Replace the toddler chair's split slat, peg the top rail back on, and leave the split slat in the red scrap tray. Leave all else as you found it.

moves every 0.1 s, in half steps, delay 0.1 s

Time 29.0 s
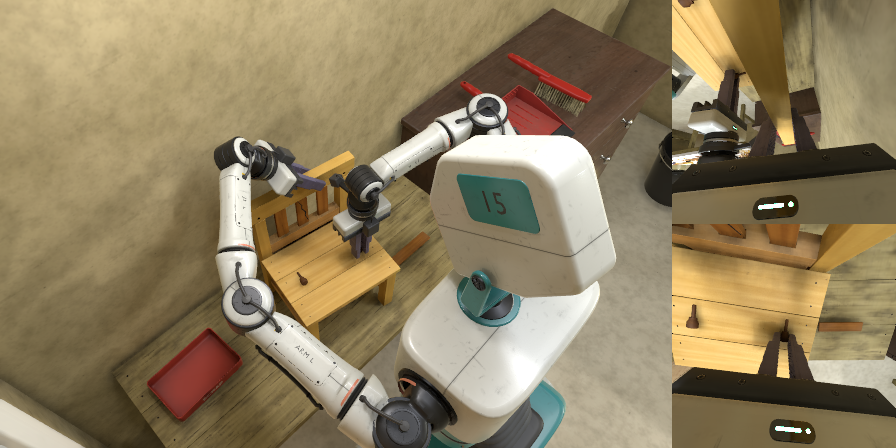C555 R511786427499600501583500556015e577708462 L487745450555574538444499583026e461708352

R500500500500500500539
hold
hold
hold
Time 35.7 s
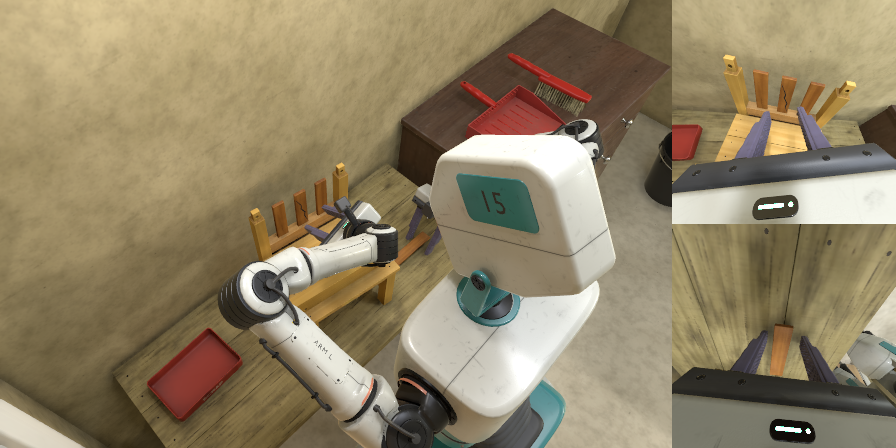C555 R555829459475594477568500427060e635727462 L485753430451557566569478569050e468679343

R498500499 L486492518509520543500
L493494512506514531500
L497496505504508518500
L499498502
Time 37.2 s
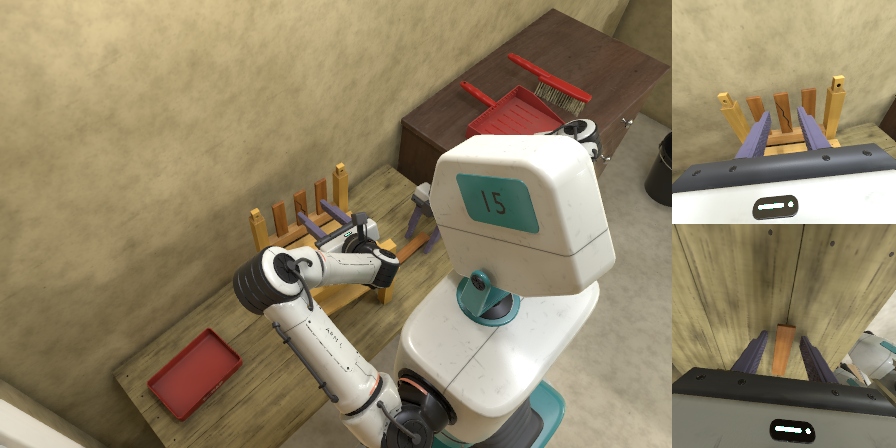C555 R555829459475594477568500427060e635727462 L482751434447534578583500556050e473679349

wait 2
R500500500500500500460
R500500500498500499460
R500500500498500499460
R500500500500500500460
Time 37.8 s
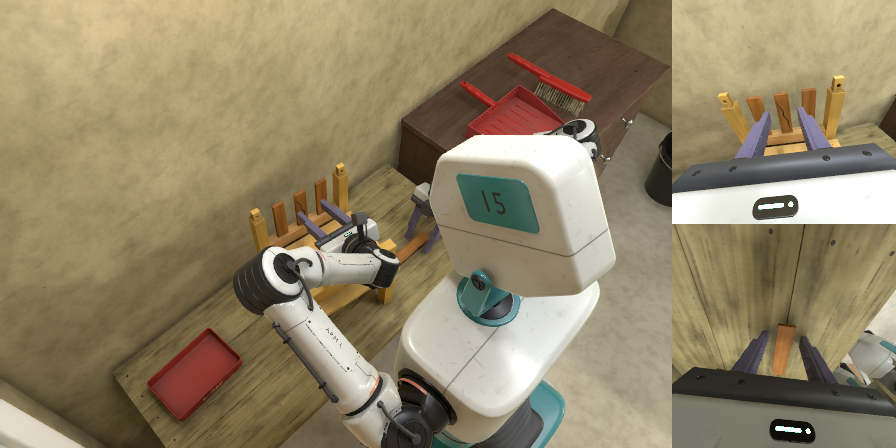C555 R554829459476594476568499427048e634727463 L482751434447534578583500556050e473679349

R502500501500500500463
hold
R500494500 L499502502
R499484497 L494504506
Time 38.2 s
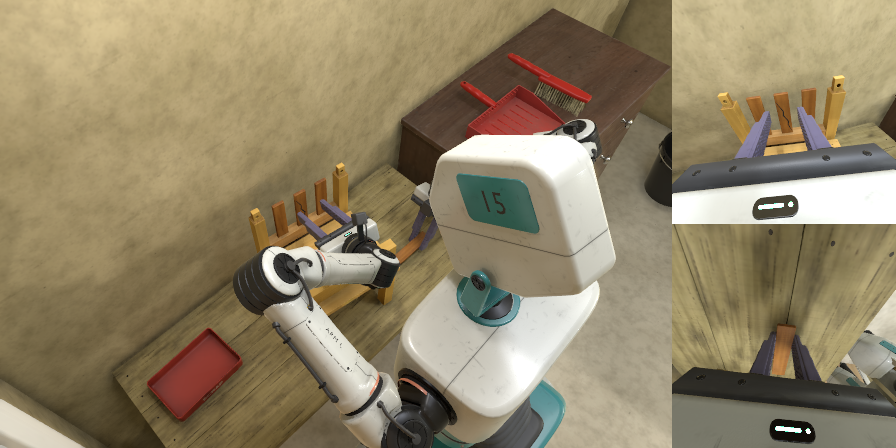C555 R555829459476594476568499427029e634727463 L482751434447534578583500556050e473679349

R498468499503498499500 L488506514
R499450502507496499500 L480508521499500502500
R499432506514490499500 L477510526
R502418510527482496500 L480508525
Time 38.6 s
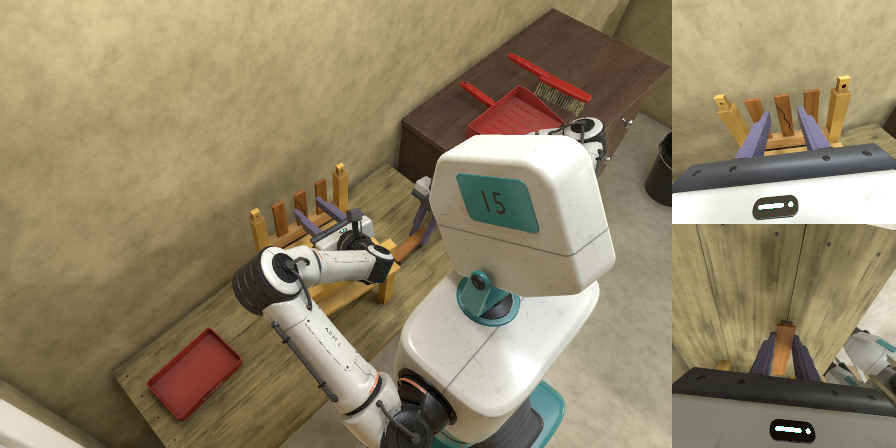C555 R554820460477595479570502429029e637725462 L479753438447534578583501556050e472680349

R502414510534478495500 L483508523
R499416506531480496500 L485508519
R497432505524484497500 L489508517
R499456506517488498500e499484502 L491506513e499502502
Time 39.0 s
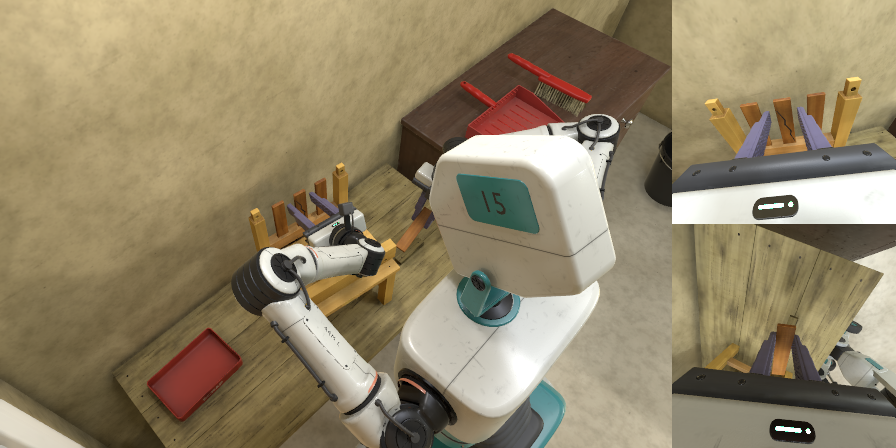C555 R554801462481598499580515442029e641721460 L475755443447534578583501556050e471682350

R500478504508494498500 L496504507e501500503
R500492500503498499500
L500500500
R500500500
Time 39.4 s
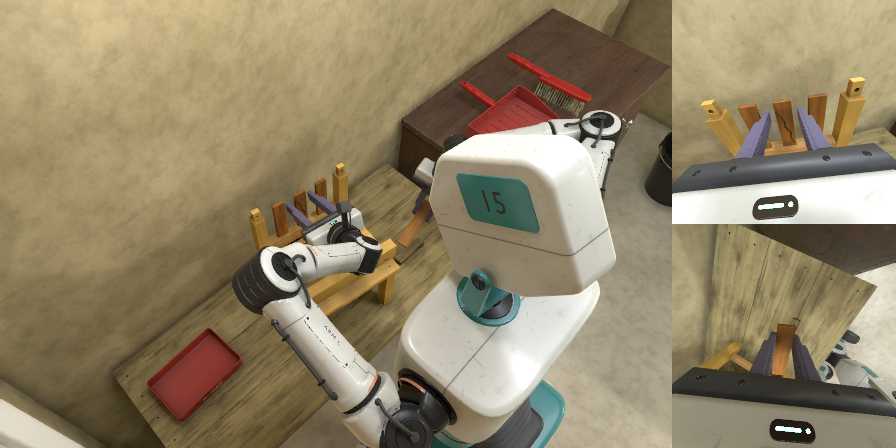C555 R554797462482598504583518447029e641718460 L474755444447534578583501556050e471683351

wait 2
L500500500500500500460
L500500500500500500460
L500500500500500500460
hold
L500500500500500500460
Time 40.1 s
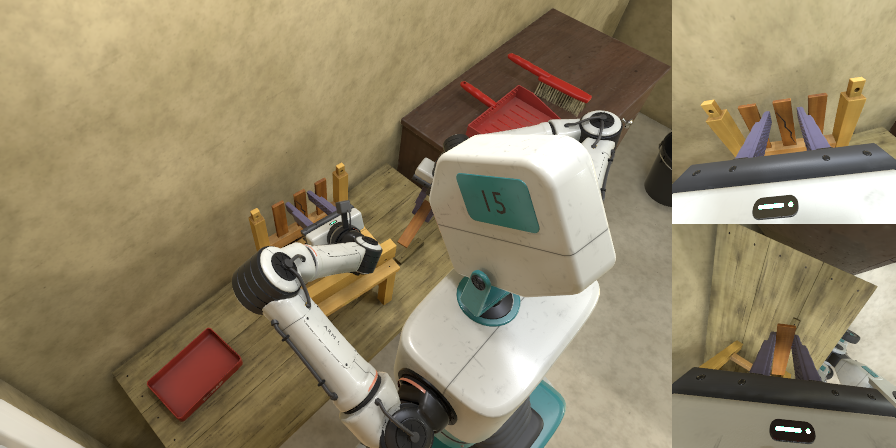C555 R554797462481598504583518446029e641719460 L474755444447534578583501556037e471683351

L500500500500500500471
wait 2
R498496499502498501500 L500494500
R496490498504496500500 L502484501
R495482497507494499500 L504474497
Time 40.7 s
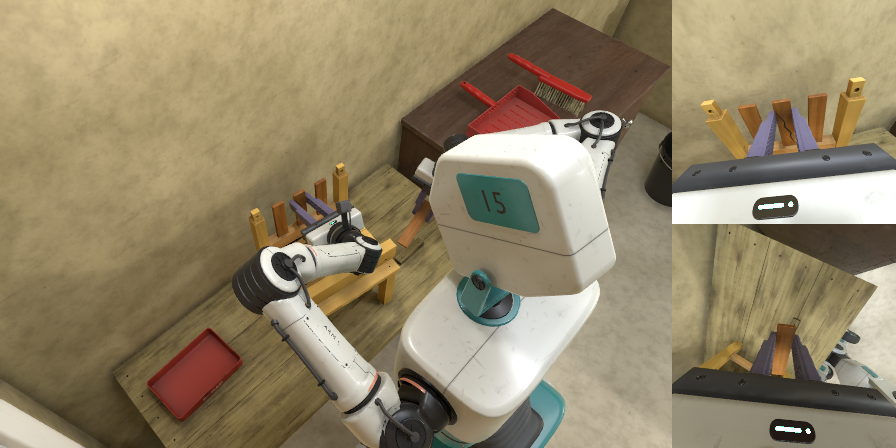C555 R554797462481598505583518447029e641719460 L474755444447534578583501556029e471683351

R492474498510494498500 L507468490
R486464497515490497500 L518470471499500497500
R478456495522486498500 L529476445496500495500
R468450492524484497500 L515492433484498487500
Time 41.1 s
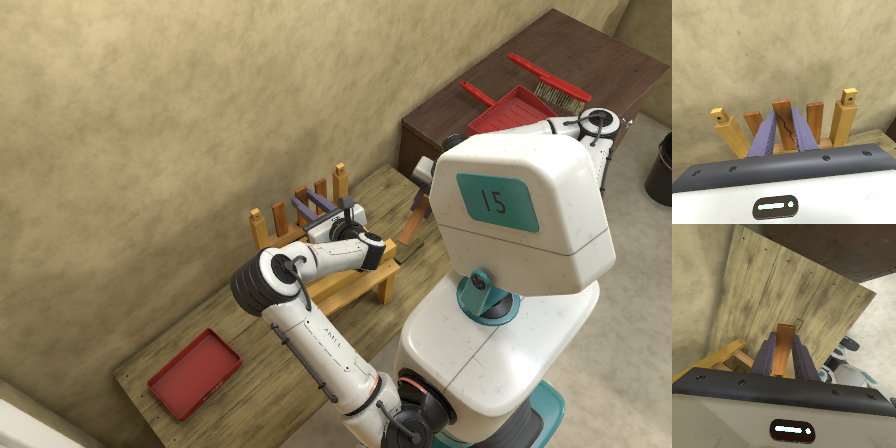C555 R552791462482598512586521453029e639717461 L476749441447534578583501556029e472678347

R462446491527482496500 L483510434467494473500
R460446490529480497500 L460522438453494464500
R458448489529480497500 L453522443449494459500
R456452488529480497500 L454520446450494458500
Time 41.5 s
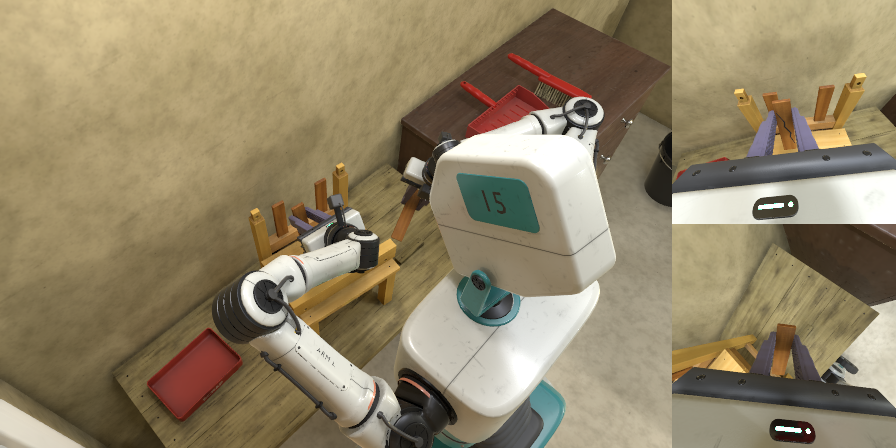C555 R544779460481594529592527471029e628712465 L474750427453559566581500558029e467671332

R450452487530480498500e424460507 L456518447452494459500
R448454483530482498500e418456502 L458518443452494459500
R449458482529482497500 L458516443451496460500
R447464481529480497500 L458514442451494460500
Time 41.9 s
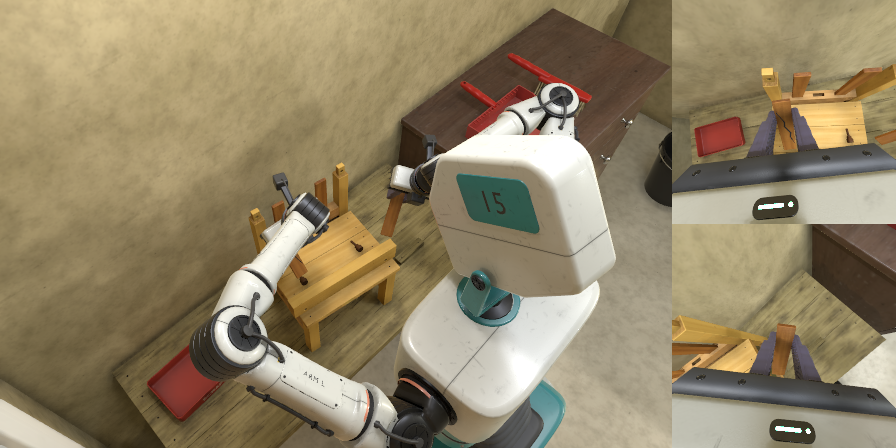C555 R534768457478585547595530491029e611704467 L464754415475590536578497563029e461675322

R443468479529480497500 L458516439452492459500
R441472478529482497500 L451522435455486460500
R441476478528482499500 L440532434459478462500
R442478476526480498500 L433544435467472469500e485550528
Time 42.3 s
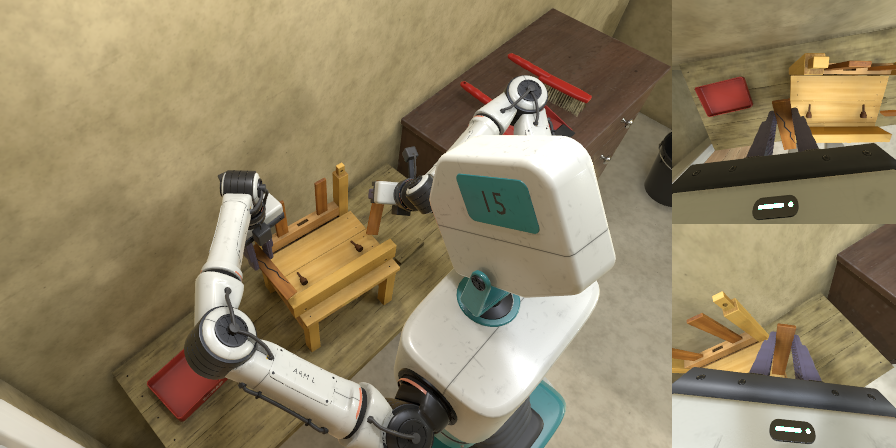C555 R521761453472574561596527512029e592697464 L454757401505600500572496569029e456685327

R440480473526480498500 L431552438477466479500
R438478472526482498500 L431556443487458491500
R437476469526482498500e428472453 L434564445495454497500
R437476469526482498500e433456442 L436570450499454502500
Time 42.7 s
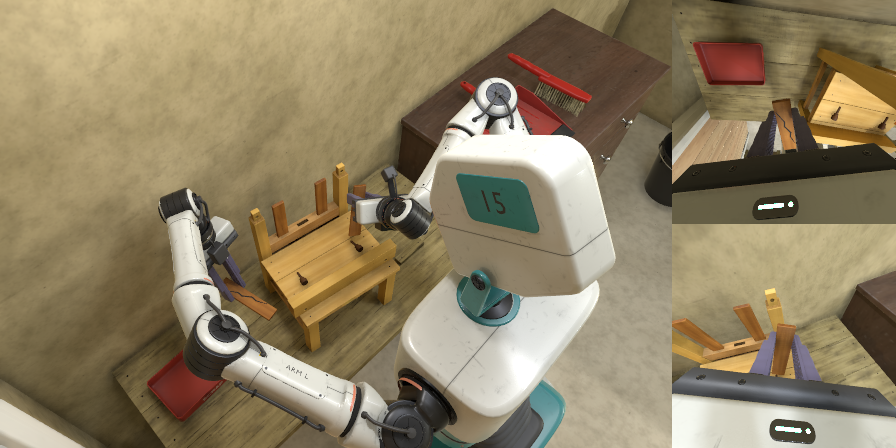C555 R508756447464561570593521530029e575693457 L439768388525596486551499586029e452696329

R439478470526482498500e441464444 L434572454501454503500
R438480472526482498500e446482449 L430572456500452504500e480548457
R435482472526482498500 L432572457500452504500
R437486478524482497500 L433572455501452503500
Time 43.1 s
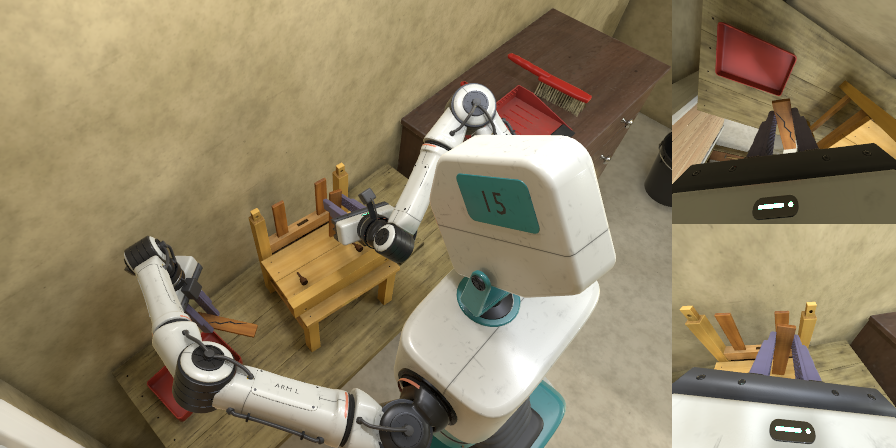C555 R494751441455547576588511545029e561686445 L425784377528596495517500599029e446705320

R442490490522484498500 L433568455501452503500
R451494503516490500500 L436570459501456503500
R464500517509494500500 L442574465500460504500
R474504523 L453578473500466504500
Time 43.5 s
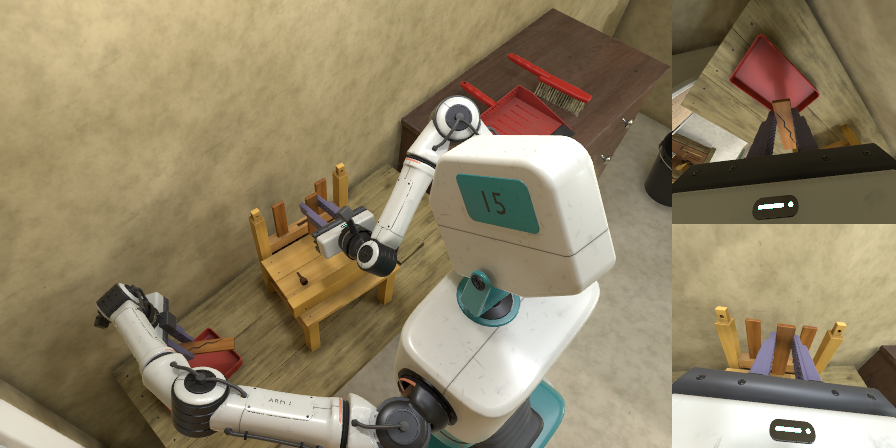C555 R481748438448535578583501555029e553686438 L410800367527596506481500598029e444715314

R481504526 L468578483501478503500
R485504524 L482566491501490503500
R488504518 L493546496
R493502510 L500524500
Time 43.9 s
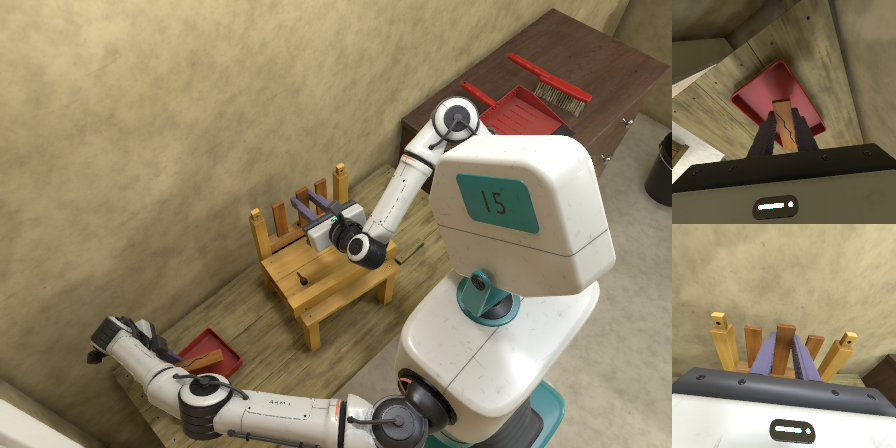C555 R476749444447534577582500557029e554687439 L403816363524597510463499593029e444726316

R498500504 L502510501
hold
hold
hold
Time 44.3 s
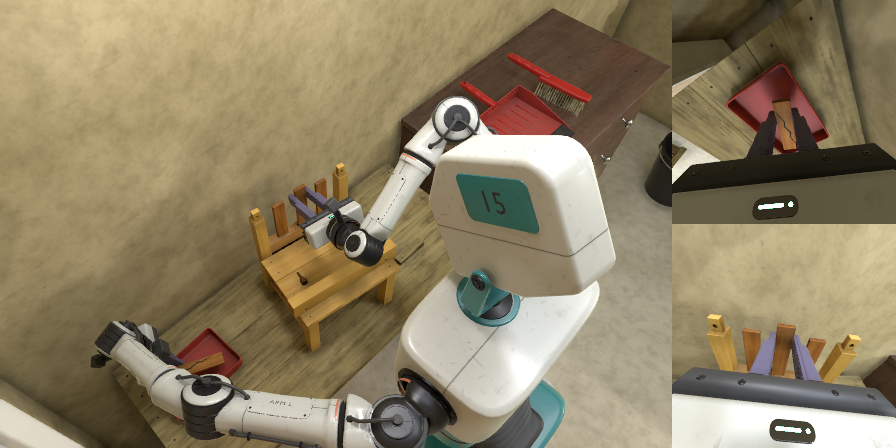C555 R475749445447534577582500557029e554687440 L403820363523597510463499593029e445728317

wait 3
L506498497500498500500
L513498493500496500500
L515500492501496498500
L516500495499496497500
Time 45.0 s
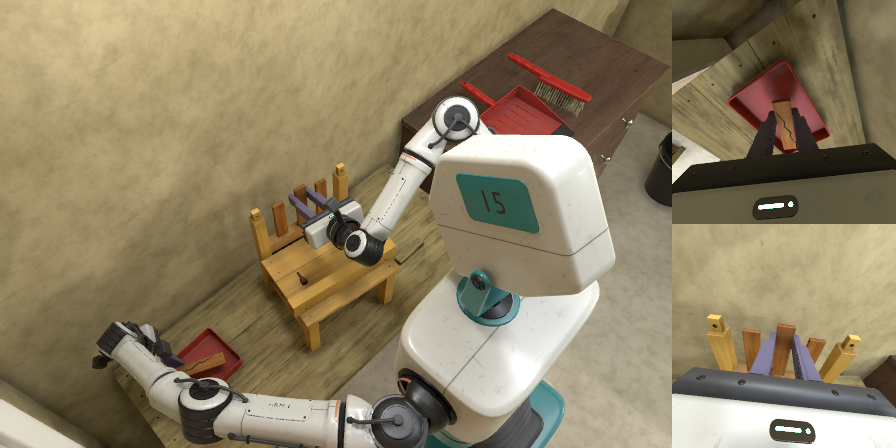C555 R475749445447534577582500557029e554687440 L404819362522597511462499593029e444726314

hold
L503500499
hold
hold
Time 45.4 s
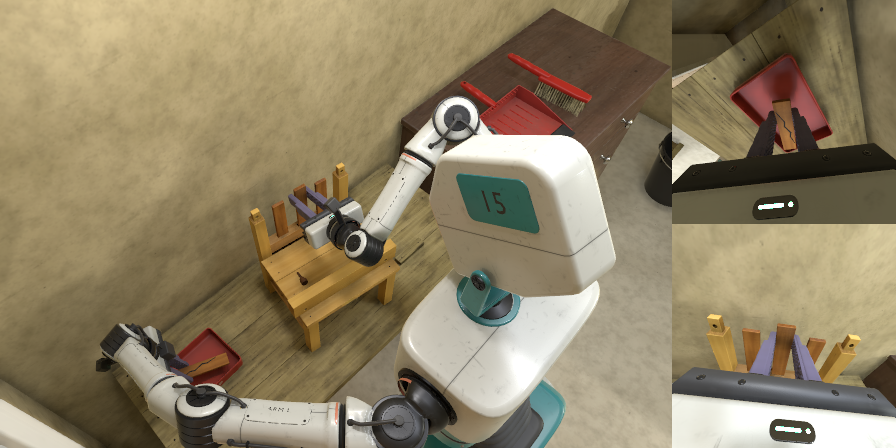C555 R475749445447534577582500557029e554687440 L406819362523597511460499592029e444725311

hold
R499502502
R498502504 L503504499
R497504505 L503508499
R497506505 L503510499e502498501
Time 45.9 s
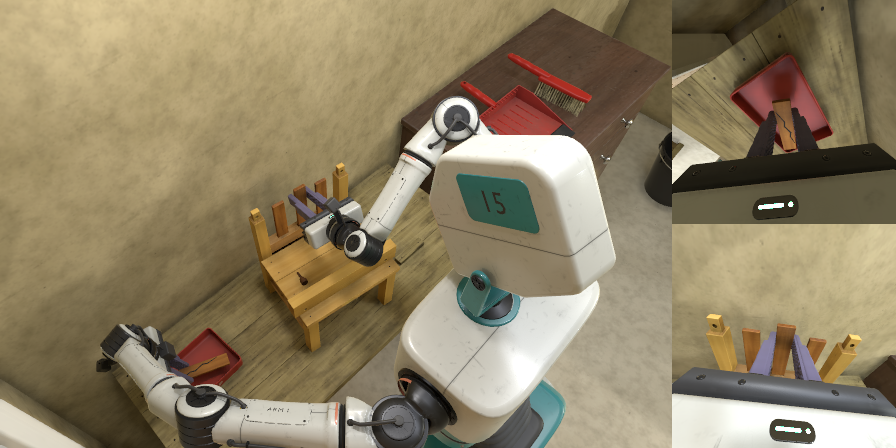C555 R475750445447534577582500557029e554687440 L407820362523597511460499592029e444725311

R498508504 L502510501e501498507
R499508502 L500510500
R500506500 L500510500
R500510500 L499512502
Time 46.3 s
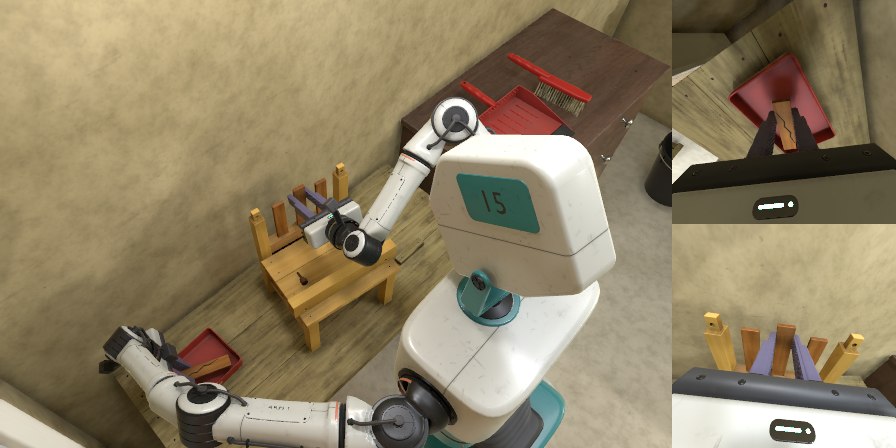C555 R474751446447534577582500557029e554688440 L407822361523597511460499592029e444726312

R499510502 L499512502
R499508502 L499510497
R499508502 L499510497
R499508502 L498510499
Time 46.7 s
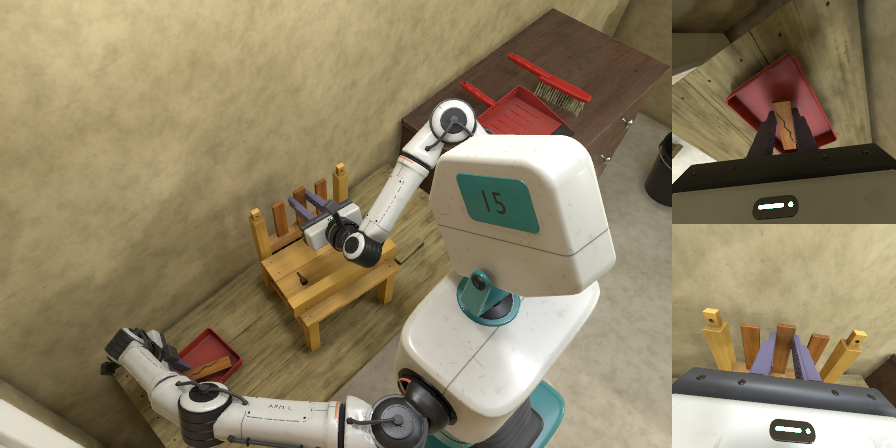C555 R474753446447535577582500557029e553689440 L407824361523597511461499592029e444727313

R499506502 L499508502
R500506500 L502508501
R500506500 L502510501
R500506500 L500510500
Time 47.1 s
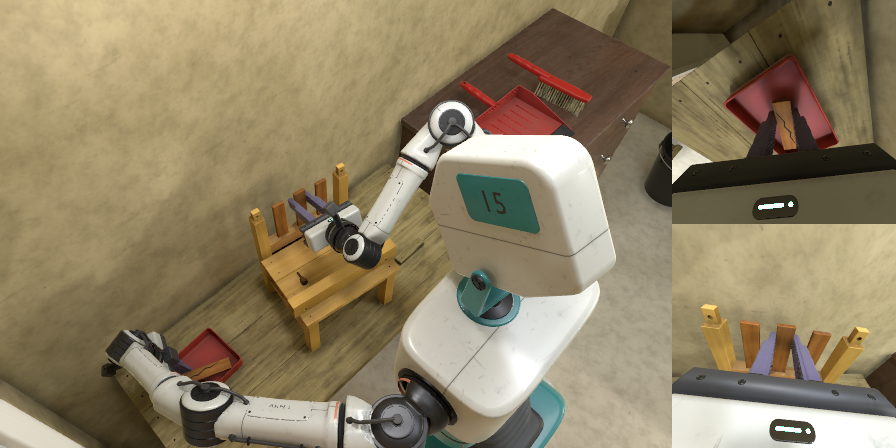C555 R474754446447535577582500557029e553690440 L407826361523597511460499592029e444729314

R500504500 L500506500
hold
hold
hold
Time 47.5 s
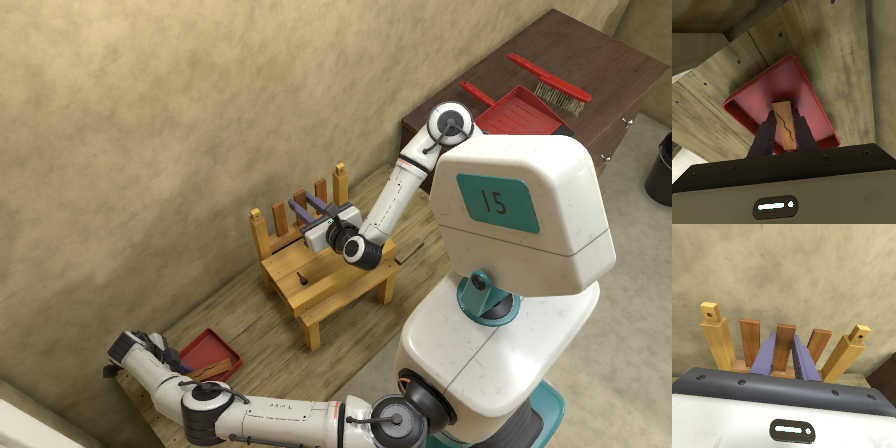C555 R474755446447534577582500557029e552691440 L407828361523597511460499592029e444730314

R499502502500500500519 L500500500500500500517
hold
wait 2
R500500500
hold
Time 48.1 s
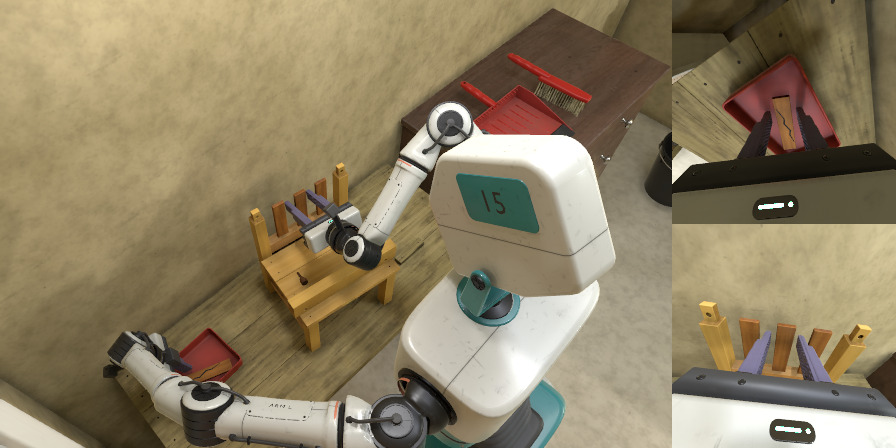C555 R474755446447534577582500557048e552691440 L407828361523597511460499592046e444730314

R504498493 L499496502
R511492483 L499492502
R522486471495504502500 L500480500
R532484456485508503500 L501468498
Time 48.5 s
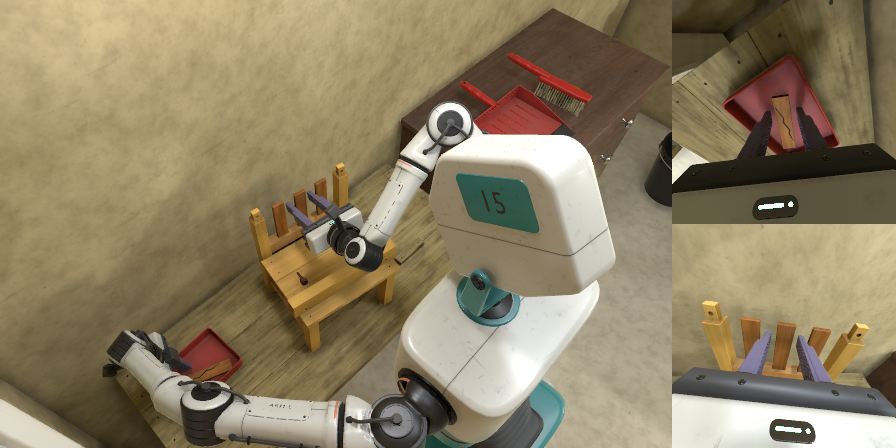C555 R475755444447534577582500557048e552690439 L407827362523597511460499592046e444729314

R534490453472514506500 L499456497
R530500461456522506500 L501446498500502500500
R522508471446528508500 L507442504501506503500
R519510474442528510500 L517442511500514504500e497470476
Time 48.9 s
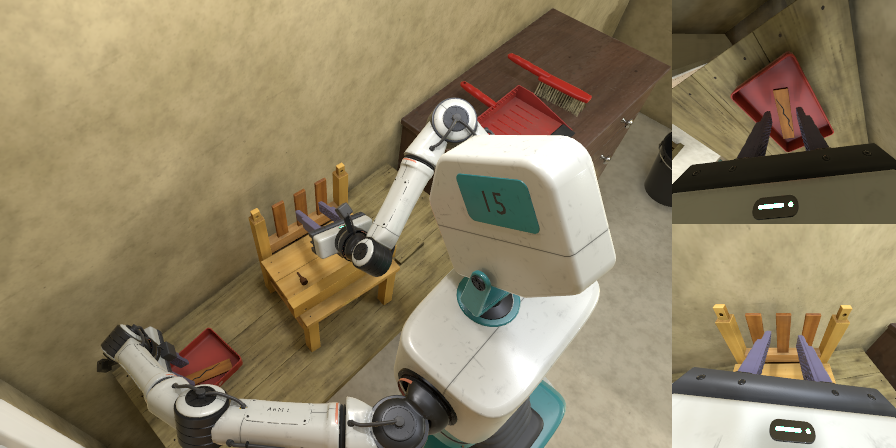C555 R482753435453548574588515546048e554689441 L407818361523597511461499592046e444723310

R518508471444528511500 L525446520500524504500e501472485
R517508468445528509500 L532450529501530507500
R516508466443526508500 L538450531501534507500
R516508466444526511500 L540450535500536509500
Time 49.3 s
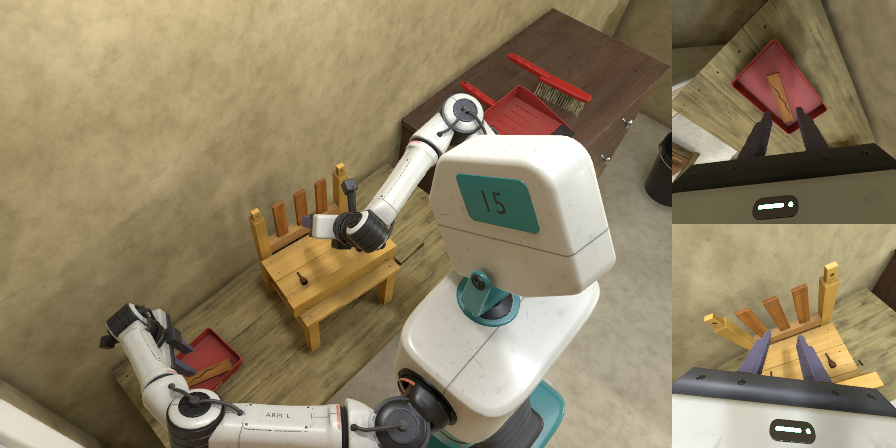C555 R486755428463574556592535515048e559694447 L412806365520598508477497597046e443715306

R518512466444528511500 L541450538502536510500
R517516464443528508500 L541450533501536507500
R515518463445526509500 L540450531501536507500
R514522465444526511500 L539452534500536509500
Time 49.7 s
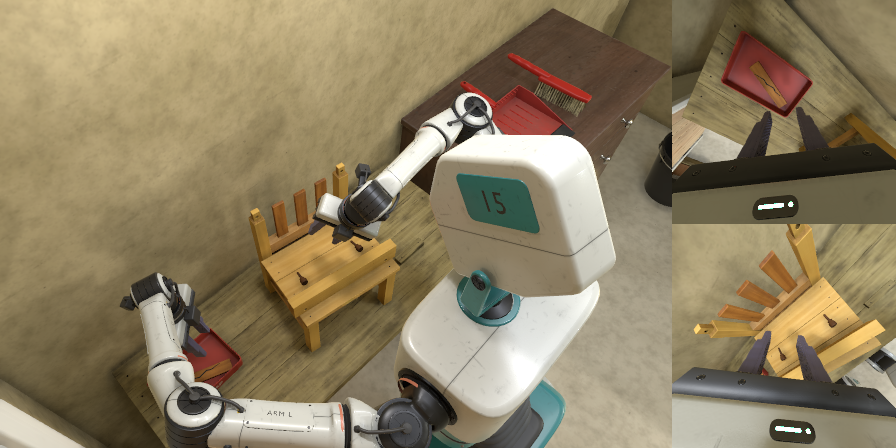C555 R490758420465589528588541478048e566701455 L421794373514599503504496600046e444708307

R514526465444528511500 L536454535500536509500e508468520
R513526464443528508500 L533454536501536507500e509468521
R512524461443526508500 L534454534502534508500
R512522465444526511500 L538454531502534510500
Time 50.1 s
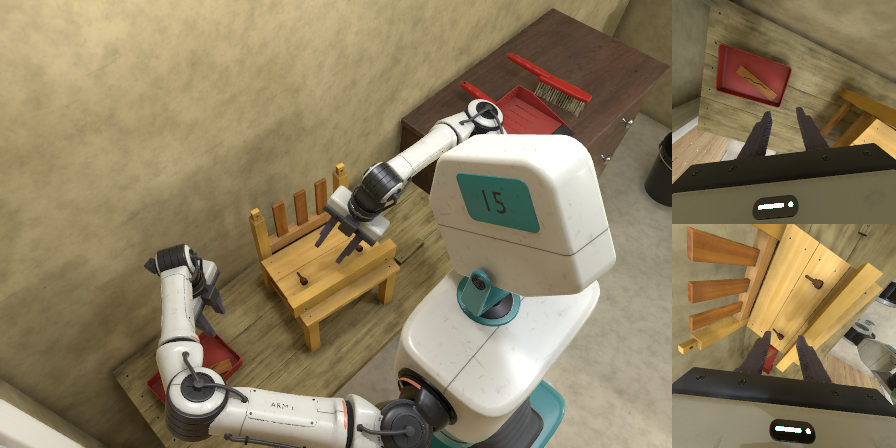C555 R493763412461592497577531444048e576713463 L429784380508600501532497595046e446701311

R512520468447526510500 L536456530501530507500
R511520470450524509500 L528466528500524504500
R506516476460518508500 L519476524500518504500
R502510483472512506500 L514484516501512503500
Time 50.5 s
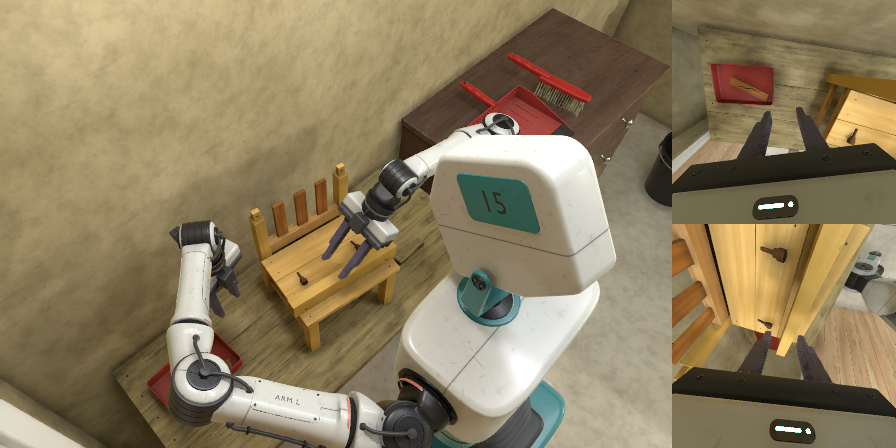C555 R496768404450581470562509422048e590728467 L436775387502600501553498585046e448696314

R501504489485508503500 L509490509499506502500
hold
hold
hold
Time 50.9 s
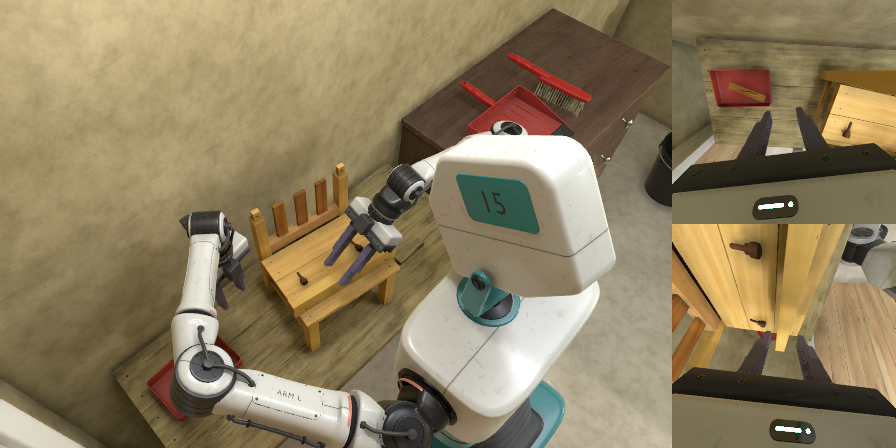C555 R496769402445575462556499417048e595732467 L438772389500600500558500581046e449695317

R500500500
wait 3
R495512497500500500512
R489528494
R486544488499498502500
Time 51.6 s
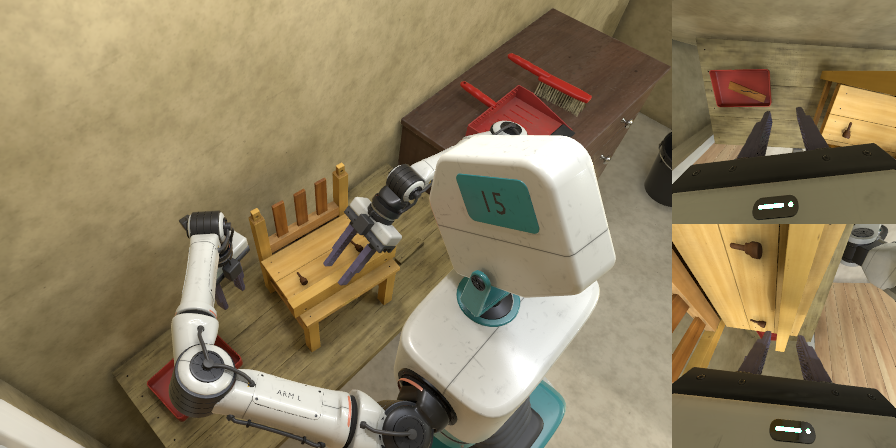C555 R496770401446575462556499417048e594733467 L438772389500600500558500582046e449695317

R483552484
R484546487
R486532492
R492518498
